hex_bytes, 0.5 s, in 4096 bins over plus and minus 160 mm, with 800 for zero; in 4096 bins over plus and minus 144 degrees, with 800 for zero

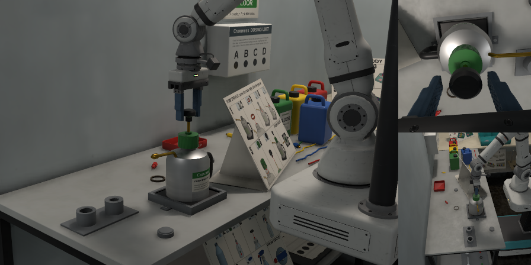R -22 305 1310, 0 100 0, -63 0 -78, 58. Base. Camera 1309, 1 26 97, 100 -2 0

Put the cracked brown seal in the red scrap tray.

8038016FE8008007F5657800800800
